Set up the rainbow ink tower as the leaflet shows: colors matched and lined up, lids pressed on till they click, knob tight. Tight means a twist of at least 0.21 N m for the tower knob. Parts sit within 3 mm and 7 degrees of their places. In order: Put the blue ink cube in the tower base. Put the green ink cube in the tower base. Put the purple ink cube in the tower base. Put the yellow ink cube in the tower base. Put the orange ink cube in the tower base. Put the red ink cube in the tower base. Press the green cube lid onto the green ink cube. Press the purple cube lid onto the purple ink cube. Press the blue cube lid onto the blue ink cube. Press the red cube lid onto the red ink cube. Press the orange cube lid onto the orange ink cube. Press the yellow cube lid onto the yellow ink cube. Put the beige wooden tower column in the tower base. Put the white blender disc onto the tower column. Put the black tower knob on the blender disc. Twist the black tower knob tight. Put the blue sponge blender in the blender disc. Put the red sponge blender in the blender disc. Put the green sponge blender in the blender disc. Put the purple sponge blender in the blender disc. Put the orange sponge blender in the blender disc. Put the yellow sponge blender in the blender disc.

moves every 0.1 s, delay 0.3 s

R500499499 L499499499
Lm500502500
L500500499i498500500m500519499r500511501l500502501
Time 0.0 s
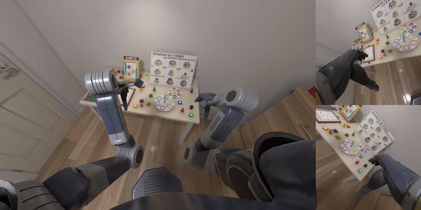C554 R559620331500600500482500598096t515488623i521606624m504606625r487607622l472604602e544632272 L459606334500600500518500402096t515512623i521394624m504394625r487393622l472396602e473620271 E491553

Li496500500m500544485r500542494l502524507
Li495500500m501555462r502563467l506554496
Lm502541456r503551448l507561468
Li498500500m502518469l505539455
Lm501504487l501511465
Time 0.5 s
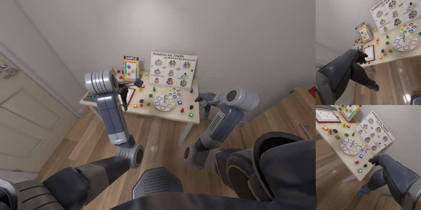C554 R559620331500600500482500598096t515488623i521606624m504606625r487607622l472604602e544632273 L459606334500600500518500402086t515512623i518395624m504428617r487423620l473411608e473620271 E491553

Lm500501494l500500486
Lm500500496r500499495l501500495
Rm500498500 Lm500500497l501499496
Ri498500500m500481499r500489501l500498501 Lr500500498l501500498
Ri496500500m500456485r500458494l502476507 Lr500500499l500499499
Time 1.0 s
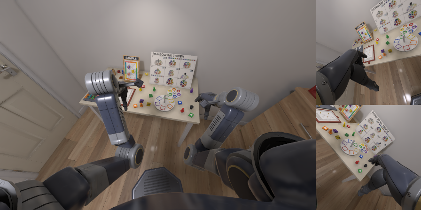C554 R559620331500600500482500598096t515488623i521606624m504606625r487607622l472604602e544632273 L459606334500600500518500402072t515512623i515395624m506457577r490461570l478462563e473620271 E491553

Ri495500500m502445462r502437467l506446496
Rm502459456r503449447l507439468
Ri498500500m502483469r502477457l505461455
Rm501496487l501489465
Rm500499494r500500496l500500486
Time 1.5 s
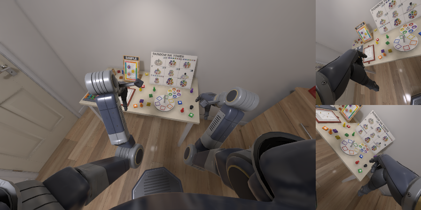C554 R559620331500600500482500598076t515488623i517605624m505552599r488550602l476562606e544632273 L459606334500600500518500402072t515512623i515394624m506456575r490460566l479461560e473620271 E491553

Rm500500496r500500498l501500497
Rm500500497r500500498l501500498
Rr500500498 L500496500501500499500
Rr500500498 L501492503503500499500e495499505
Rr500500498l500500499 L503487506505500498500e490499508
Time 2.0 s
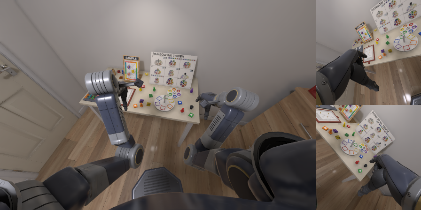C554 R559620331500600500482500598072t515488623i515605624m506544575r490539570l479538563e544632273 L459606334500600500518500402072t515512623i515394624m506456575r490460566l479461560e473620271 E491553

Rl500500499 L504483507507500497500e488497510
L505479508508501497500e485496512
Rr500501499l500501499 L506477509508501497500e481495514
L506477509508501497500e477495516
L507477508508502497500e473494516
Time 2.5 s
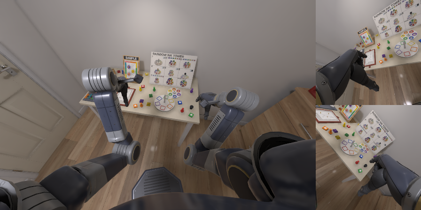C554 R559620331500600500482500598072t515488623i515605624m506544575r490539567l479538561e544632273 L461599338503600508517508402072t515512623i515394624m506456575r490460566l479461560e469619274 E491553

L507479506508503498500e470493515
L507482504506503499500e467492513
L506488501504502499500e464491511
L505494499502502500500e462491509
R499500498 L503501497500502501500e460491506
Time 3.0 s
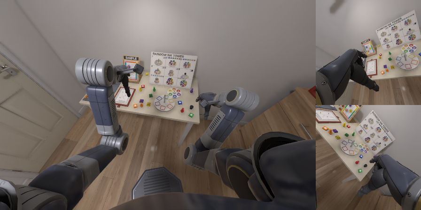C554 R559619331500600500482500598072t515488623i515605624m506544575r490540566l479539560e544632273 L465587343507597523514521403072t515512623i515394624m506456575r490460566l479461560e456615282 E491553

L501507496497501501500e460490503
L498514494495500501500e461490500
L495519492494500502500e463491497
L493521491493499502500e465491495
L491522490492498502500e467490493
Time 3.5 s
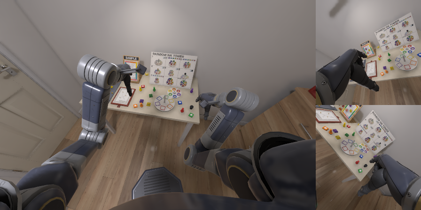C554 R559620331500600500482500598072t515488623i515605624m506544575r490540566l479539560e544632272 L467587343506597522512521403072t515512623i515394624m506456575r490460566l479461560e435610286 E491553

L489523490491497502500e472491492
L489521490492497502500e478493493
L491518490493497502500e482494494
L493513492494498501500e486495495
L495508495496499500500e491496496
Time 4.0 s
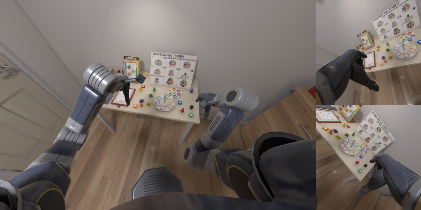C554 R559620331500600500482500598072t515488623i515605624m506544575r490540566l479539560e545632272 L463600338502600507515507401072t515512623i515394624m506456575r490460566l479461560e417605283 E491553

L497504496498499500500e495499498
hold
hold
hold
hold
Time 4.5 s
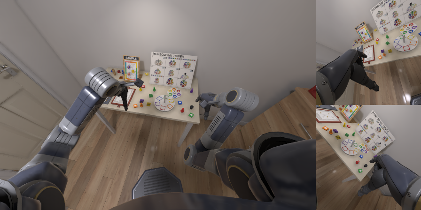C554 R559620331500600500482500598072t515488623i515605624m506544575r490540566l479539560e545632272 L460606334500600500518500402072t515512623i515394624m506456575r490460566l479461560e410603280 E491553

hold
hold
hold
L500499498
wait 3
B503502498
B509506494
B516510490
B523515486
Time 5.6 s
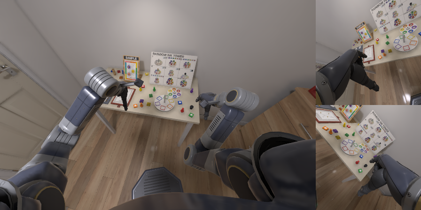C554 R559620331500600500482500598072t515488623i515605624m506544575r490540566l479539560e544632272 L460605334500600500518500402072t515512623i515394624m506456575r490460566l479461560e410603280 E491553

B529519482
B535523478
B540526475
B545528472
B549530469
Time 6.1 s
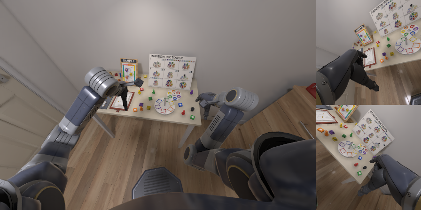C554 R559620332500600500482500598072t515488623i515605624m506544575r490540566l479539560e545632272 L459605335500600500518500402072t515512623i515394624m506456575r490460566l479461560e411603278 E491553

B553533466
B556535465
L500500499 B558536464
B558536464
B558536463
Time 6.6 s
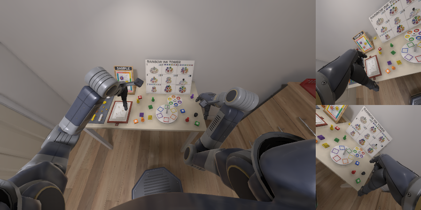C554 R559620332500600500482500598072t515488623i515605624m506544575r490540566l479539560e546632271 L459605335500600500518500402072t515512623i515394624m506456575r490460566l479461560e412603277 E491553

B558536463
B557535464
B554534466
B551532468
B547530471
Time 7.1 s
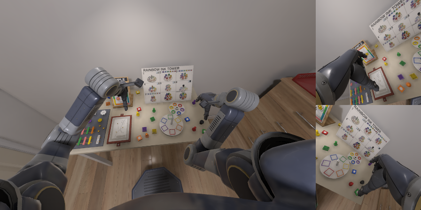C554 R559620331500600500482500598072t515488623i515605624m506544575r490540566l479539560e547632270 L460606334500600500518500402072t515512623i515394624m506456575r490460566l479461560e412603276 E491553

B543527474
B537524476
B531520480
B525516484
B519512488
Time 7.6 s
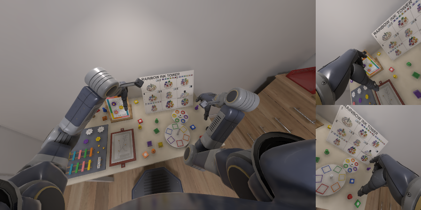C554 R559620331500600500482500598072t515488623i515605624m506544575r490540566l479539560e546632270 L460606334500600500518500402072t515512623i515394624m506456575r490460566l479461560e412603277 E491553

B513508492
hold
hold
hold
hold
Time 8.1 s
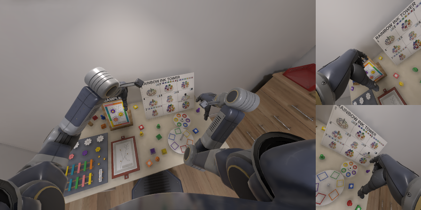C554 R559620330500600500482500598072t515488623i515605624m506544575r490540566l479539560e545632271 L460606334500600500518499402072t515512623i515394624m506456575r490460566l479461560e411603279 E491553

hold
hold
hold
hold
hold
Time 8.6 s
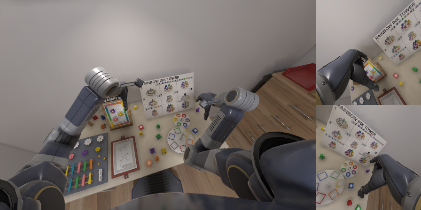C554 R559620331500600500482500598072t515488623i515605624m506544575r490540566l479539560e544632273 L460605334500600500518500402072t515512623i515394624m506456575r490460566l479461560e410603280 E491553

hold
hold
R500503499e500503501 L500503499e500503500
R500510499e500510501 L500510499e500511500
R500518499e500518500 L500518499e500518500
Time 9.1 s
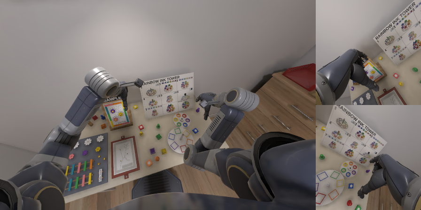C554 R559620331500600500482500598072t515488623i515605624m506544575r490540566l479539560e544632272 L460605334500600500518500402072t515512623i515394624m506456575r490460566l479461560e410603280 E491553

R500523499e500522497 L500523499e500523498
R500525499e500523494 L500525499e500524497
R500522499e500521497 L500522499e500522498
R500520499e500520500 L500520499e500520500
R500519499e500520501 L500519499e500520501
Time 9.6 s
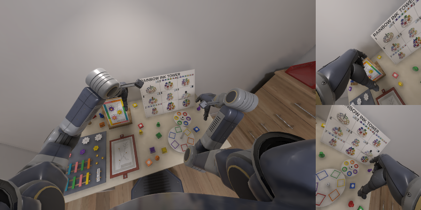C554 R559621331500600499482500598072t515488623i515605624m506544575r490540566l479539560e545631271 L460607334500600499518499402072t515512623i515394624m506456575r490460566l479461560e410603279 E491553

R500517499e500519505 L500516499e500518502
R500510499e499514509 L500509499e500512504
hold
L500500499
hold
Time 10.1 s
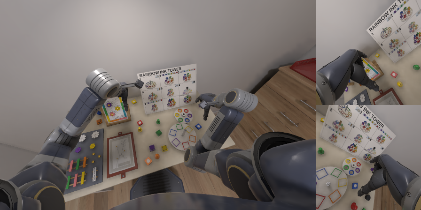C554 R559620331500600499482501598072t515488623i515605624m506544575r490540566l479539560e545631271 L460606334500600500518500402072t515512623i515394624m506456575r490460566l479461560e410603279 E491553

hold
hold
E496505
E484518
E474530
E474529
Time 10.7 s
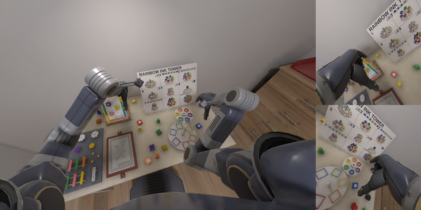C554 R559620331500600500482500598072t515488623i515605624m506544575r490540566l479539560e544632272 L460606334500600500518500402072t515512623i515394624m506456575r490460566l479461560e410603280 E491553

hold
hold
hold
hold
hold
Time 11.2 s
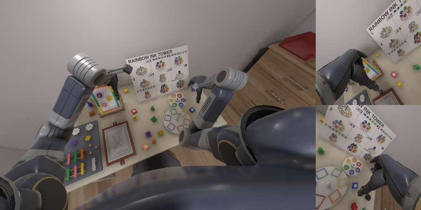C561 R548617338500600500472500596072t515488623i515605624m506544575r490540566l479539560e540630278 L449603331500600500528500404072t515512623i515394624m506456575r490460566l479461560e405601272 E485559

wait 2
Re494499502
Re485496504
R500499499e478494506
Re475492507
Re474491507
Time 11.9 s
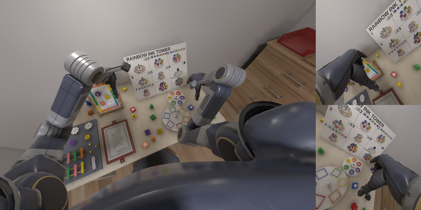C561 R547617338500600500471500596072t515488623i515605624m506544575r490540566l479539560e538629279 L448603330500600500529500404072t515512623i515394624m506456575r490460566l479461560e405601271 E485560

Re472489507
Re470486508
Re469483509
Re468480509
Re468477509
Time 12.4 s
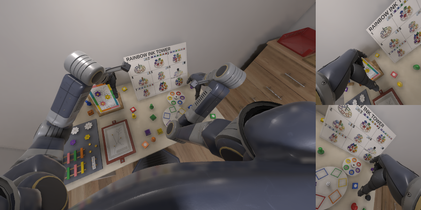C561 R547617338500600500471500596072t515488623i515605624m506544575r490540566l479539560e525625282 L448603330500600500529500404072t515512623i515394624m506456575r490460566l479461560e405601271 E485560

Re468474510
Re469471510
Re471468510
Re472465510
Re474461509
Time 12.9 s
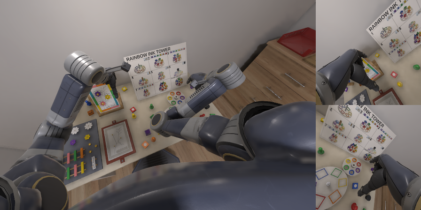C561 R547617338499600500471500596072t515488623i515606624m506544575r490540566l479539560e507613286 L448603330500600500529500404072t515512623i515394624m506456575r490460566l479461560e405600271 E485560

Re476458509
Re479456509
Re483454509
Re486452508
Re489450507
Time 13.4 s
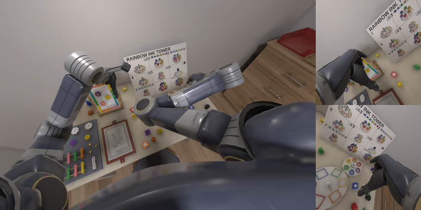C561 R547617338499600500471500596072t515488623i515606624m506544575r490540566l479539560e493593292 L448603330500600500529500404072t515512623i515394624m506456575r490460566l479461560e405601271 E485560

Re495456506
Re498475503
hold
hold
hold
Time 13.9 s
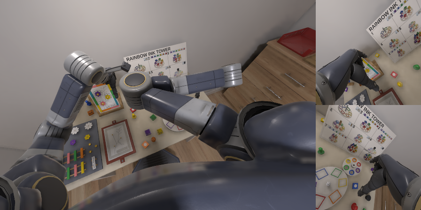C561 R547617338500600500471500596072t515488623i515606624m506544575r490540566l479539560e486567296 L448603330500600500529500404072t515512623i515394624m506456575r490460566l479461560e405601271 E485560

L496494498t500493502i500507502
L489491498t500488501i500511501
L476498496t500489501i500511501
L464507494t500489500i500512500
L457513490t500490500i500512500
L454516487t500488500i500512500e487516457
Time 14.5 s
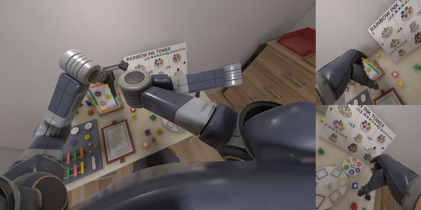C561 R547617338500600500471500596072t515488623i515606624m506544575r490540566l479539560e486565296 L446601330500600500529500404062t515506625i515401626m506456575r490460566l479461560e404600271 E485560

L455517485500499500500t500489500i500505500e491516456
L457517484500498500500t500497500i500505500e497517458
L458518484501497501500t500497500e502517460
L456519484501497501500t500498500e505516462
L456520486501497501500e508515467
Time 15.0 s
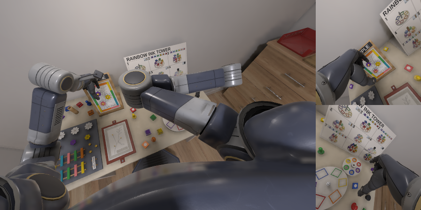C561 R548617338500600500471500596072t515488623i515606624m506544575r490540566l479539560e486565296 L423608324501600500529499404036t515489625i516419625m506456575r490460566l479461560e398608250 E485560

L458524489501496501500t500497500i500506500m500500499r500500499l500500499e511513472
L463530495500496500500t500499500i499500500r500500499e514512478
L468535500500496500500r499500500e516512484
L475541504501496501500r500500501e519513488
L482545507501496501500i500499500m500500501e520513492
